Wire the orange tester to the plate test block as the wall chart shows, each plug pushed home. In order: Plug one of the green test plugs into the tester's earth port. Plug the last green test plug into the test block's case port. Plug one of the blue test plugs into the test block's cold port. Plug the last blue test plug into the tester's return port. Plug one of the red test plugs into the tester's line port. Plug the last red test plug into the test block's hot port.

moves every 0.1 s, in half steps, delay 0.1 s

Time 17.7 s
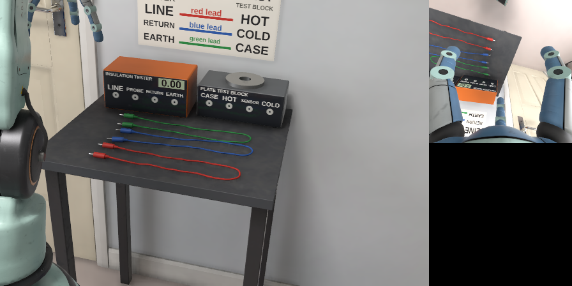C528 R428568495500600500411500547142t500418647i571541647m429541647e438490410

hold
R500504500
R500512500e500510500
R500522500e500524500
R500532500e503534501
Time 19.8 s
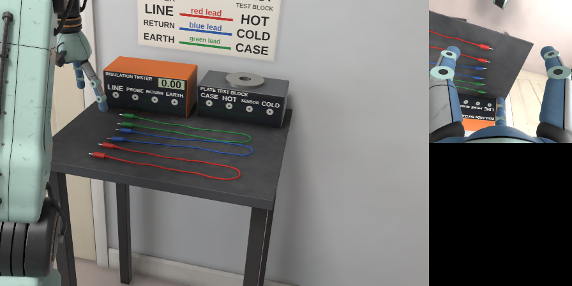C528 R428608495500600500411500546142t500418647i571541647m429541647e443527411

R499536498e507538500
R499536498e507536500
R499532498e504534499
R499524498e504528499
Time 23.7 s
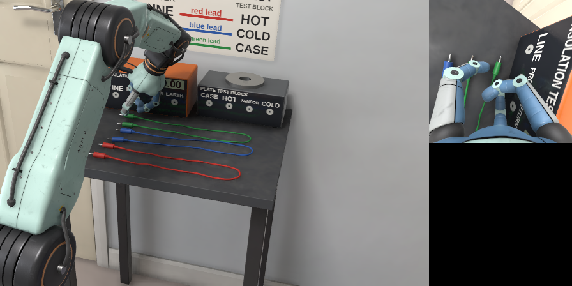C528 R453634548457585531538486592034t500470644i481489605m480511646e455558448

Ri501501493
Rt500502498i501501494
Rt500485501m508495501
Rt500495500m511494499
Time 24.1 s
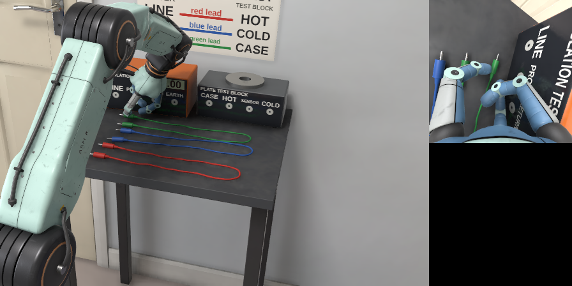C528 R453635549457585532538485591031t500474641i482490597m480511646e455558449

Rm511494498
Rm513492495
Rm511494495
hold
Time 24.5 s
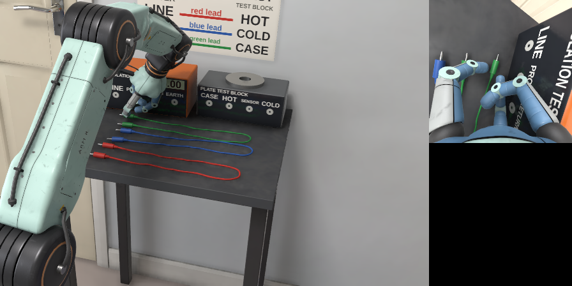C528 R453635549457585532538485591025t500468641i482490595m491505645e455558449

Rm504498498
hold
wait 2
R499504503498500501500
R500508507496500501500
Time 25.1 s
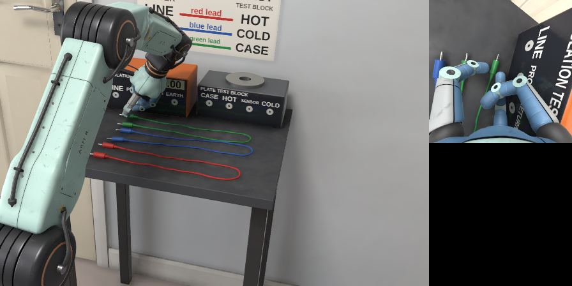C528 R453635549457585532538485591019t500469641i482490595m499501641e455558449

R502512506496500501500
R502514503497502502500
R501516502
R501518502500500500500
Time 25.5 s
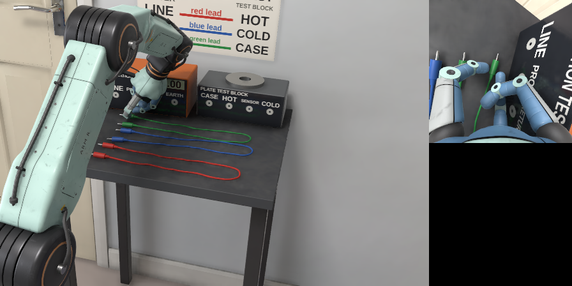C528 R453638550457585530539488591019t500469641i482490595m499501641e456561451

R500514500
R500510500
Rt500502497
hold
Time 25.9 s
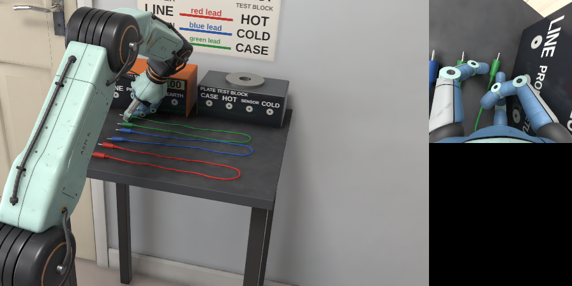C528 R453640550456585530539488591018t500470640i482490595m499501641e456561452

hold
hold
Rt500511500
Rt500515501
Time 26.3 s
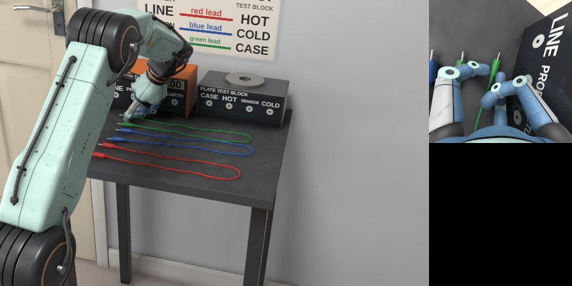C528 R453641550457585530539488591017t500472637i482490595m499501641e456561452

Rt500514501
Rm500497500
Rm500491498
Rm501486496
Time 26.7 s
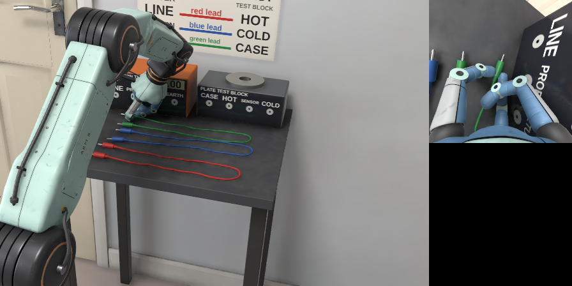C528 R453640550457585530539488591013t500483640i482490595m499506643e456561452

Rm502483494
Rm504482492
Rm506481490
hold
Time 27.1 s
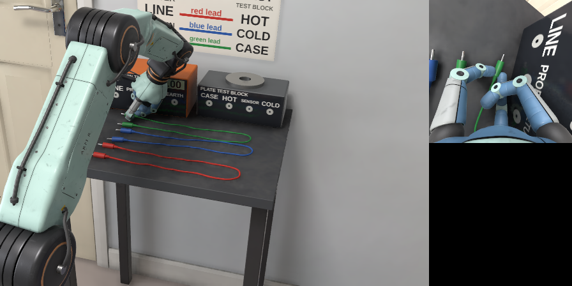C528 R453640550457585530539488591013t500482640i482490595m499504643e456561452

hold
Rt500513496m499494498
Rt500521490m499492496
Rt500523488m499489495
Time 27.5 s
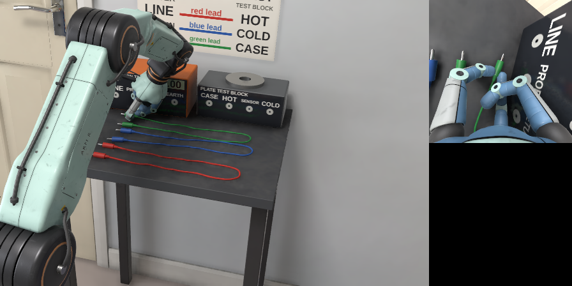C528 R453640550457585530539488591013t500482640i482490595m499504643e456561452

Rt500523487m501484493
Rt500521487m506481490
Rt500519488m508480490
hold
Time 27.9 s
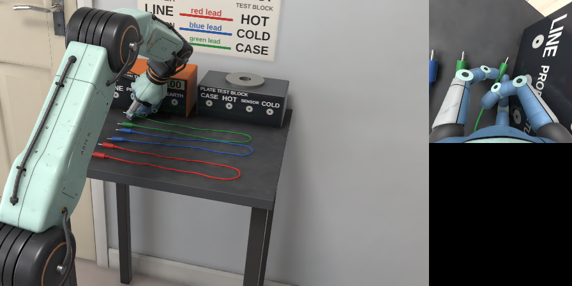C528 R453640550457585530539488591012t500490639i482490595m497511643e456561452

hold
hold
R502488499500502500500
R506474494500508500500
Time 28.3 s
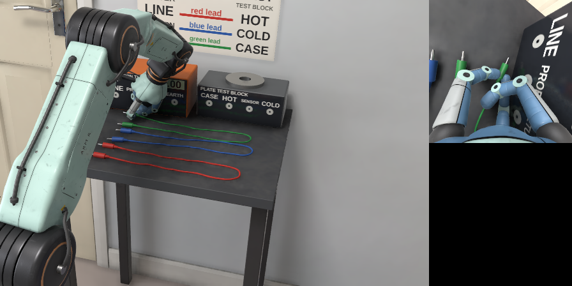C528 R453641550457585530539488591012t500491639i482490595m498513643e456561452

R515468486498522501500
R520470480496536501500
R526474474494550502500
R528478470495560503500
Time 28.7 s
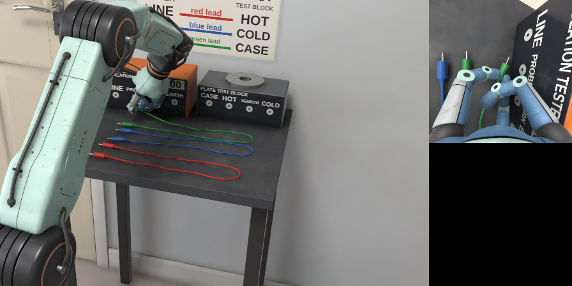C528 R456635548462585535553489584012t500492639i482490595m498513643e455556446

R528482470495566503500
R527486472495564503500
R528488474495564503500
R528490474495564503500
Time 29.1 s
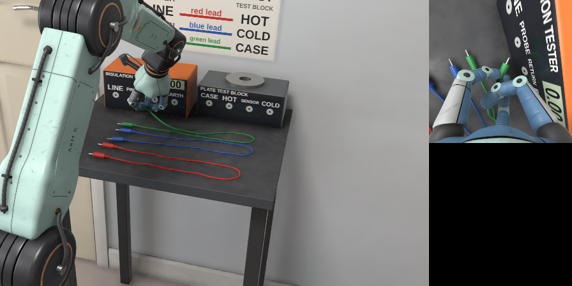C528 R463631542479586546586494551012t500492639i482490595m498513643e451548434

R530494473498564504500
R534496475498564504500
R538498482498558504500
R539502491498548504500
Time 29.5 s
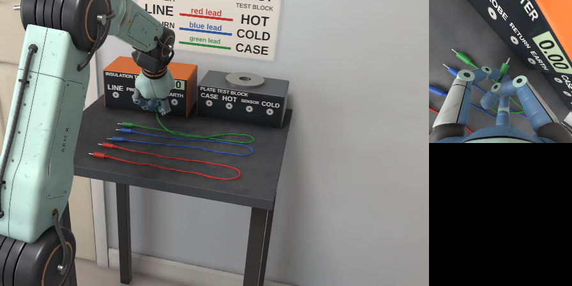C528 R471629536500587550600498505012t500492639i482490595m498513643e449544427

R533502507499530503500
R524504522500514500500
R513504523
R504500514
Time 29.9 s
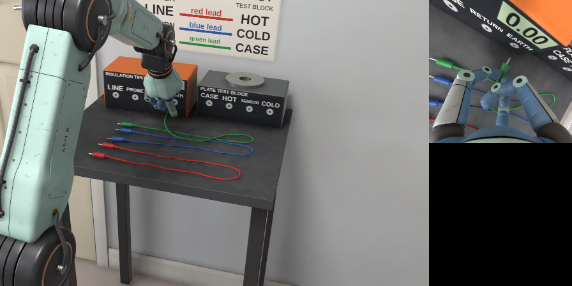C528 R478630537510587548598500481012t500492639i482490595m498513643e449545429

R501498504
hold
hold
hold
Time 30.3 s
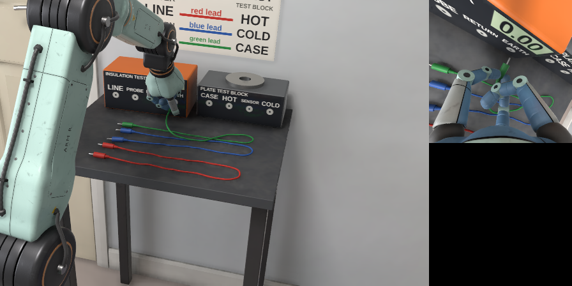C528 R479630539510587548598499480012t500492639i482490595m498513643e450546430

R499500506501496502500
R499500510501492502500
R499500510500492500500
R499500510500494500500
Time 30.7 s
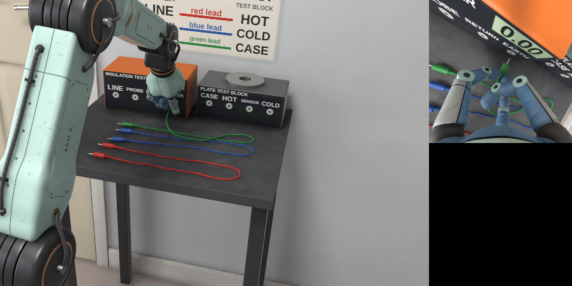C528 R479630540508587549599500484012t500492639i482490595m498513643e450546431

R501500509
R503500508
R502500506
R502500506
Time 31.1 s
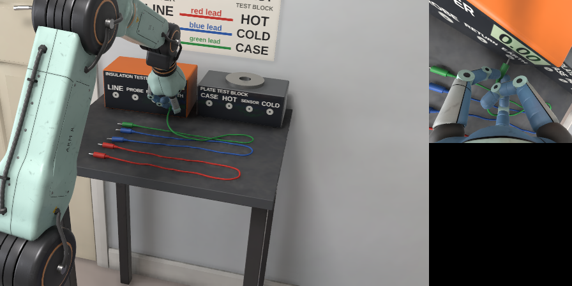C528 R479630542507587549599500486012t500492639i482490595m498513643e451547433

hold
hold
hold
R501500504
R502500511
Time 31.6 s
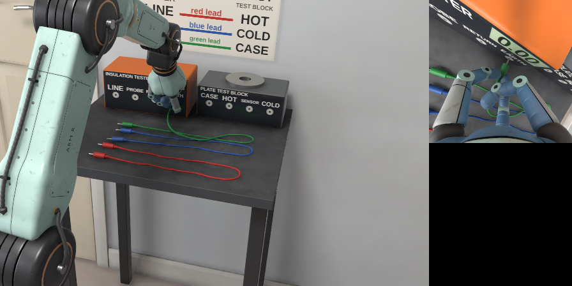C528 R479630543507587549599500486012t500492639i482490595m498513643e451547433

R502498513
R502498513
R502500511
R502500511
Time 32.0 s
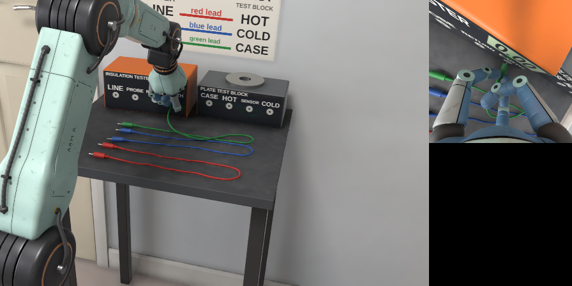C528 R479630545507587548599500486012t500492639i482490595m498513644e451548435

hold
hold
hold
R502500511
R503500515
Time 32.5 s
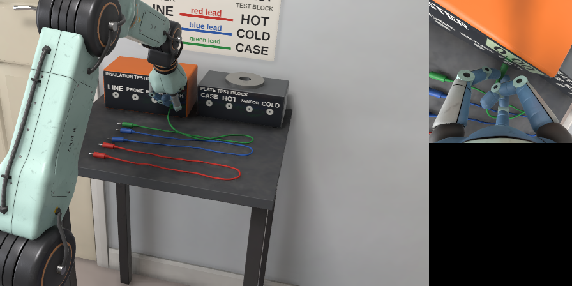C528 R479629545507587548599500486012t500492639i482490595m497513644e451549435

R503502515
R502502513
R502500511
hold
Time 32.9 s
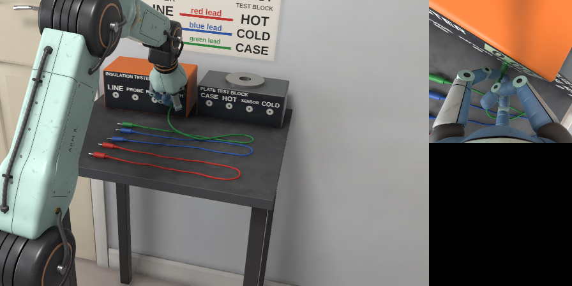C528 R479630546507587548599500486012t500492639i482490595m497513644e452549437

hold
R502500506
R501500502
R499500498
R501500497
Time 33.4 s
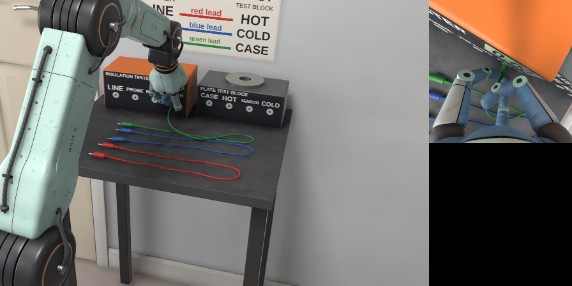C528 R479629546507587549599500486012t500492639i482490595m497513644e451549436

R501500497
hold
hold
Rt500487500m492504499
Rm488498499
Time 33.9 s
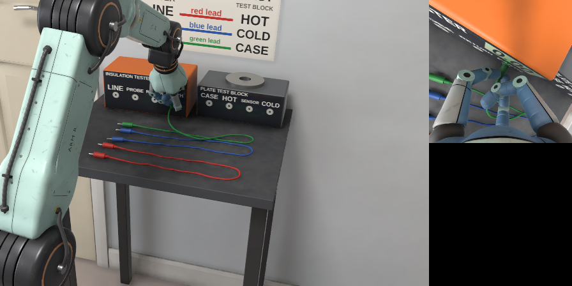C528 R479629546507587549599500486012t500492639i482490595m497513644e451549436

Rm485493499
Rt500488499m484493500
Rt500491501m483499502
Rt500495501m484506503
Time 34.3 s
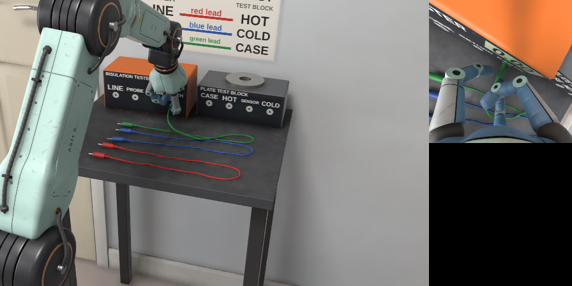C528 R479629546507587549599500486027t500476638i482490595m481508643e451549436

Rm493510504
Rt500502501m504505503
Rm509500501
Rm508496500
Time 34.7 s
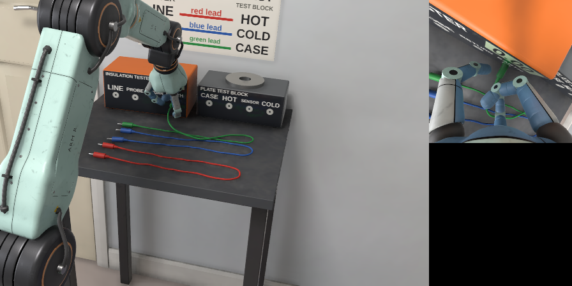C528 R479629546507587549599500486036t500474640i482490595m473516647e451549436

hold
hold
R498484494m501499500
R496468486500496500500
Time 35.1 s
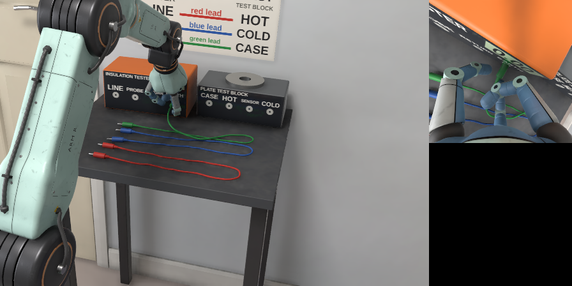C528 R479629546507587549599500486031t500474640i482490595m480512647e451549436

R485464477500478500500
R474466474502456499500
R463478476501436497500
R456490481501422497500
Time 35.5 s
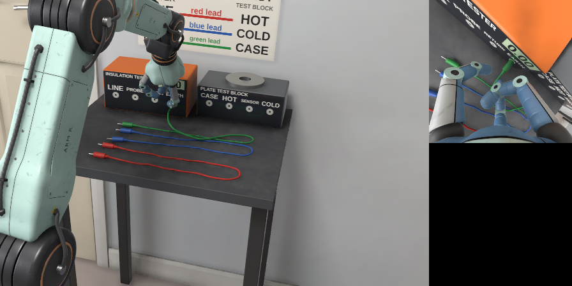C528 R475622541496587550600499509030t500475640i482490595m480512647e450546430

R455500489503414498500
R455508494503414498500
R456516498502412499500
R458524501503414501500
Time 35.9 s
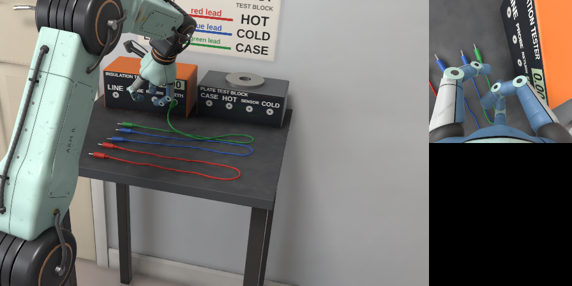C528 R464622538469586540575496566030t500475640i482490595m480512647e452547432

R462536504503414501500
R466546506503420501500
R476554506501440502500
R488552503501464502500
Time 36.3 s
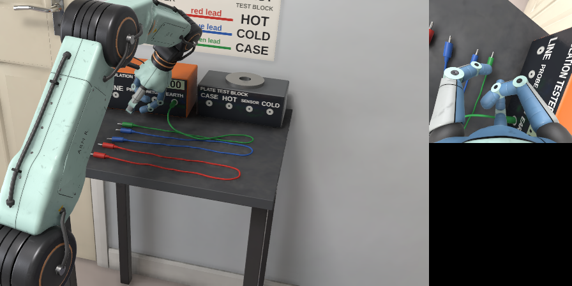C528 R455630538451586517523494597030t500475640i482490595m480512647e456556446

R496530501501484502500
R500510500
R502502499500500500500
R500500500
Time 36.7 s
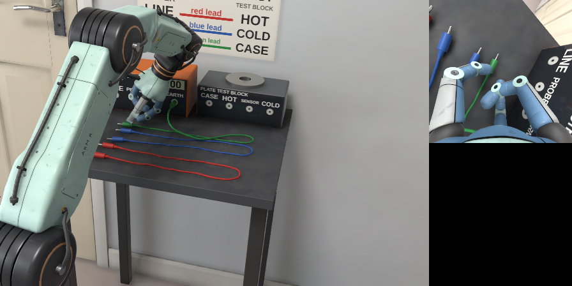C528 R454636538449585511512494599030t500475640i482490595m480512647e458561451

Rt500495500m508495500
Rm511494498
Rm512493497
Rm513493495
Rm510494496
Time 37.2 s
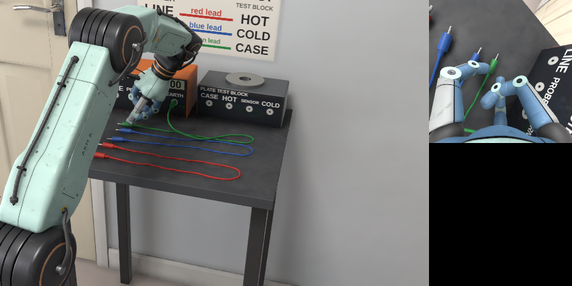C528 R454636538449585511512494599026t500470640i482490595m489507645e458561451

hold
hold
hold
hold
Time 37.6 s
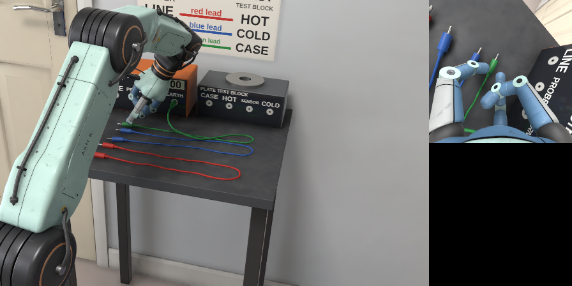C528 R454636538449585511512494599019t500470640i482490595m499501642e458561451

Rm501500500
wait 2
R499510498
R498518497
R499520498
R500518500
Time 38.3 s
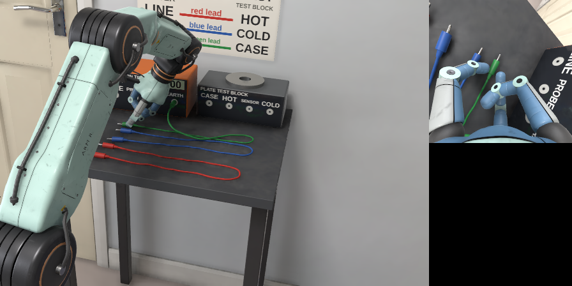C528 R454638538449585511512494599019t500470640i482490595m499501642e458561451

R500516500
R500510500t500500499
R500510500502500499500t500501497
R500510500t500499497
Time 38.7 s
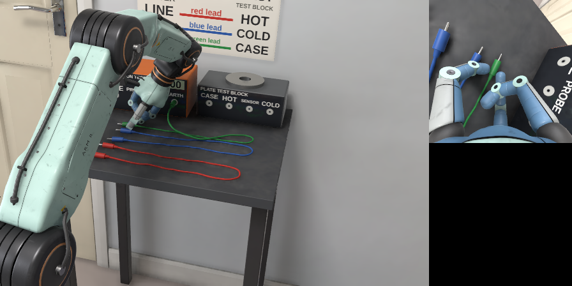C528 R454640538449585511512494599018t500471639i482490595m499501642e458562452

Rt500499497
Rt500499497
Rt500501497
Rt500503498
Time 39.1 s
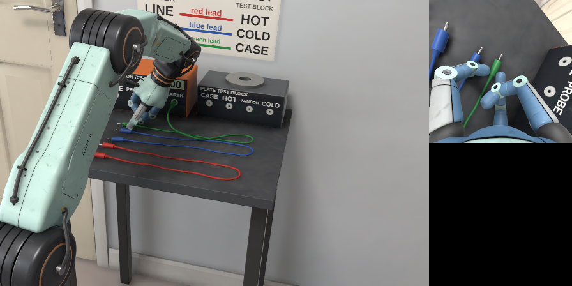C528 R454641538450586511512494599018t500471634i482490595m499501642e458562452

Rt500505499
Rt500505502
Rt500504504
Rt500500506
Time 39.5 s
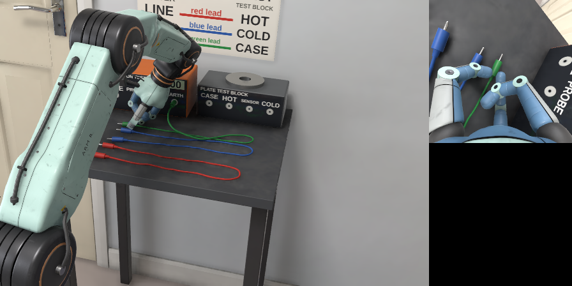C528 R454641538450586511512494599014t500477633i482490595m500501642e458562452

Rt500494507m499498499
Rt500488506m499497499
Rt500484504m498496499
Rt500483502
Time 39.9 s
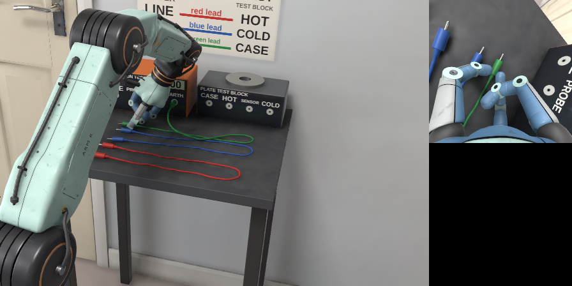C528 R454640538450586511512494599017t500473639i482490595m499500641e458562452

Rt500487498m500500501
Rt500492497m501502501
Rt500500497
Rt500513496
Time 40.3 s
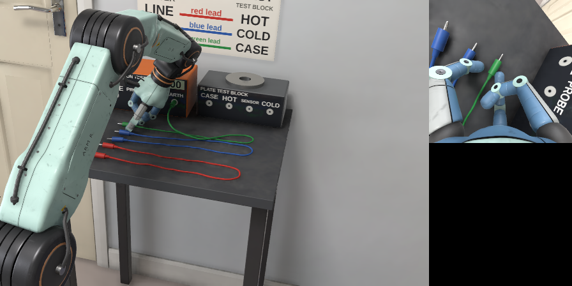C528 R454641538449586511512494599025t500460637i482490595m499499641e458562452

Rm500501500
Rt500509498m500502500
Rt500505498m498502501
Rm496503502
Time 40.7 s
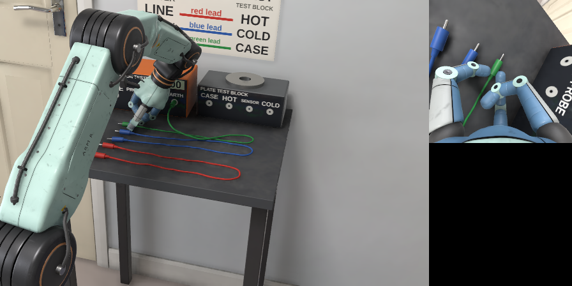C528 R454641538450586512512493599016t500474633i482490595m501500640e458562452

Rm495503504
Rm493503504
Rm492502505
Rm491502506
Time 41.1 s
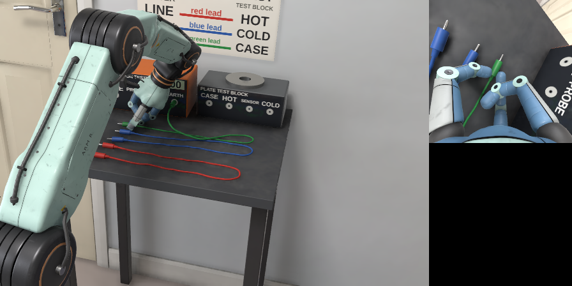C528 R454641538449585512512493599015t500475632i482490595m500501641e458561452

Rm491502506
R502500506m490501506
R502498511
R502502511
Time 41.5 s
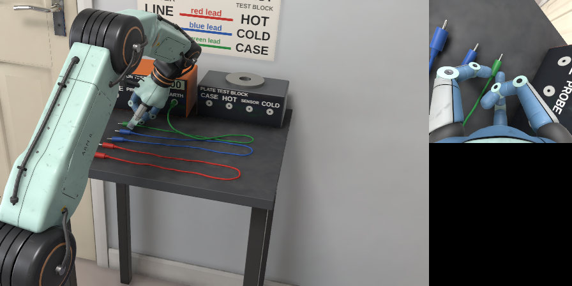C528 R454640538450585512512493599016t500475632i482490595m498500643e458562452

R501506509m493503503
R500506507m495505501
Rm496506500
Rm498507500
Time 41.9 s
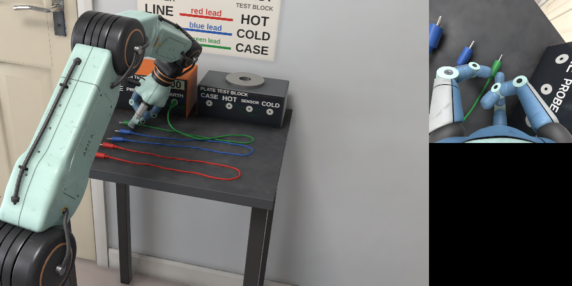C528 R454641540450586512512493599016t500475633i482490595m498500642e458563453

Rm499506501
Rm501503502
R500502500t500509501m500500503
Rt500512504m501495501
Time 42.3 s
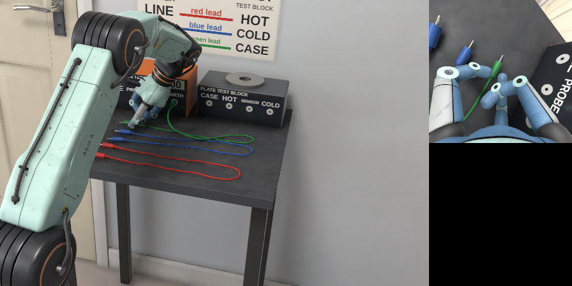C528 R454641540450586512512493599017t500476632i482490595m499505641e458563453

Rt500511505m500491501
Rt500511504m499487499
Rt500513502m499484497
Rt500516499m500484494
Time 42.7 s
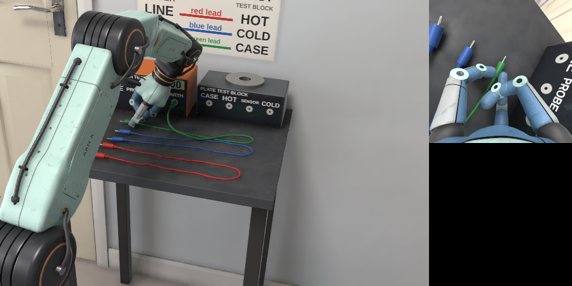C528 R454640540450585512512493599012t500484640i482490595m500505644e458563453

Rt500520493m500484493
Rt500522488m499484493
Rt500518490m500484493
Rt500513492m502482492
